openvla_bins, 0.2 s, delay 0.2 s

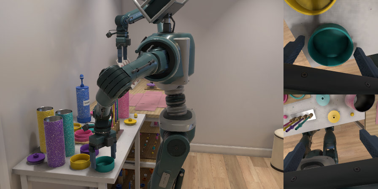R -107 -199 1542, 0 97 25, 17 -25 95, 110. L -158 274 1141, 0 97 24, 64 -18 75, 100. Base. Camera 587, 0 -97 -25

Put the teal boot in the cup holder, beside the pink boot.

128 128 128 128 128 128 255 128 129 128 128 128 128 164 128 128 128
